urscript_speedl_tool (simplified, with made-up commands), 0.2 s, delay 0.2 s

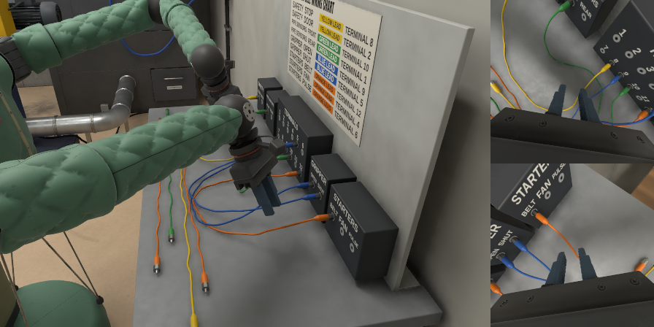R 57 490 657, 39 90 -20, -47 1 -88, 25. L -37 460 1054, 29 90 33, 76 -1 -65, 26. Base. Camera 600, 0 51 86, 100 0 0

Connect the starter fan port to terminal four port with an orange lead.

right: speedl(in_tool([-0.042, 0.119, -0.003, -0.31, 0.00, 0.56]), a=5)
right: rq_move(198)
left: speedl(in_tool([0.052, -0.198, 0.054, 0.31, -0.01, -0.62]), a=5)
left: rq_move(196)
set_base([0.000, 0.000, 0.00])
